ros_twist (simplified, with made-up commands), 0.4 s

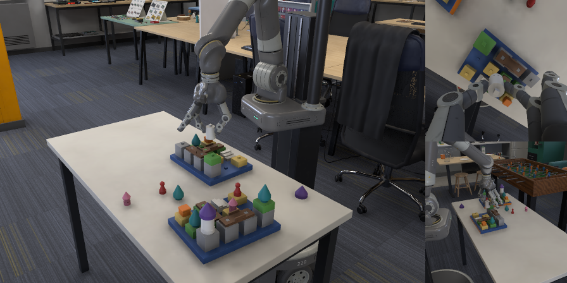R 418 223 162, 0 1 -100, 78 -62 -1, 28, tips 0 -27 176, 30 104 173, 0 24 178, -30 106 172. Base. Camera 854 1399 684, -32 -85 -42, -94 35 0

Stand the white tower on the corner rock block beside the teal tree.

twist: {linear: {x: 0.123, y: -0.142, z: -0.002}, angular: {x: 0.00, y: 0.01, z: -0.29}}
gripper: {position: 0.013}
thumb: {thumb_x: 0.000, thumb_y: 0.000, thumb_z: 0.000}
index: {index_x: 0.000, index_y: 0.000, index_z: 0.000}
middle: {middle_x: 0.000, middle_y: 0.000, middle_z: 0.000}
ring: {ring_x: 0.000, ring_y: 0.000, ring_z: 0.000}
cmd_vel: {linear: {x: 0.000, y: 0.000}, angular: {z: 0.000}}
